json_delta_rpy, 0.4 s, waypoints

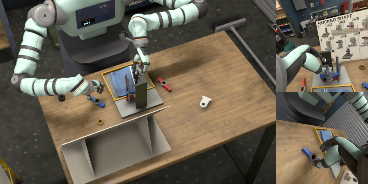R 416 -134 64, 0 0 -100, -49 87 0, 43, tips 13 11 105, 18 67 105, 3 67 105. L 473 46 186, 18 -50 -85, -94 -34 0, 10, tips 13 -24 104, 13 -54 105, 6 -38 53. Base. Camera 1533 -394 1549, -56 24 -79, 40 92 -1

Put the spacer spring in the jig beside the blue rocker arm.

{"right": {"position": {"x": -0.2, "y": -0.2, "z": 0.0}, "thumb": {"thumb_x": 0.4, "thumb_y": -0.6, "thumb_z": 0.0}, "middle": {"middle_x": 0.0, "middle_y": -0.3, "middle_z": -0.1}}, "left": {"position": {"x": 0.5, "y": 1.1, "z": -62.1}, "grip": 0.00, "thumb": {"thumb_x": 1.2, "thumb_y": -9.5, "thumb_z": -2.4}, "index": {"index_x": 1.6, "index_y": 9.8, "index_z": -2.7}, "middle": {"middle_x": 0.0, "middle_y": 0.5, "middle_z": 0.7}}, "base": {"forward": 0.1, "left": -0.2, "turn_left": 0.0}}
